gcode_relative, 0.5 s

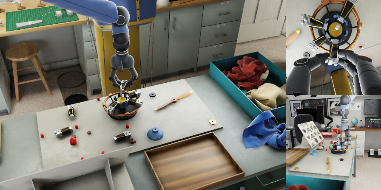R 623 -185 121, -3 1 -100, -43 -90 0, 23, tips 0 -23 176, 15 23 178, -15 23 178. Base. Camera 1808 -508 1014, -74 26 -62, 35 94 -1

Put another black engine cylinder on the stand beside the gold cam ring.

G91 G1 X-1.4 Y0.1 Z-3.8 A0.0 B0.1 C0.3 S8.8
